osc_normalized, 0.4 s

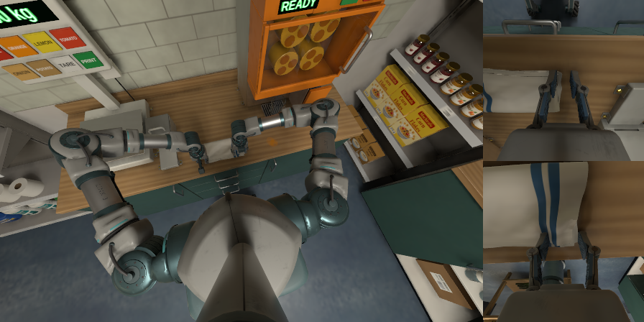R 399 -103 17, 1 1 -100, -4 -100 -1, 52. L 392 94 21, -1 0 -100, 3 100 0, 24. Base. Head -16 69. Camera 51 -15 808, 35 -10 -93, -27 -96 0

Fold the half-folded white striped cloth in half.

[0.004, -0.017, 0.085, 0.000, 0.000, 0.000, -0.08, 0.002, 0.012, 0.073, 0.000, 0.000, 0.000, 0.51, 0.000, 0.000, 0.000, 0.000, 0.000]
